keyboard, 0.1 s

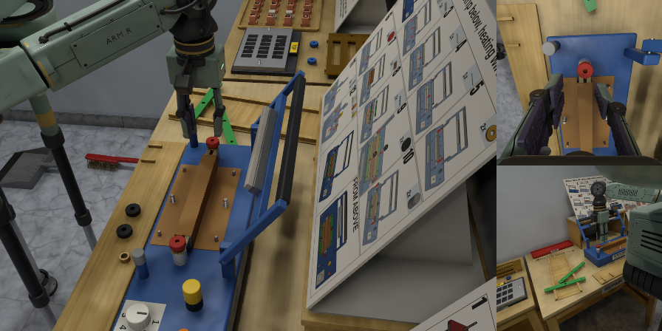R -98 511 726, -1 100 1, 98 1 -20, 41. Base. Camera 660, -2 64 77, 100 4 0

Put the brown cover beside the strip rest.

> a3 r1 s17
